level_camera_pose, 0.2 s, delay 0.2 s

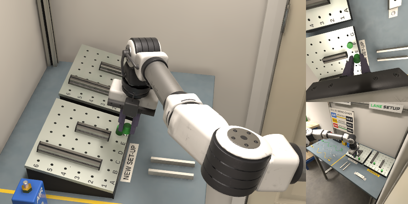R -56 793 845, -18 98 2, 97 18 -14, 18. Camera 882, 1 64 76, 100 -1 0
R486698461482598502597518486018

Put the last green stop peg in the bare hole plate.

R472699447476597503596524486000
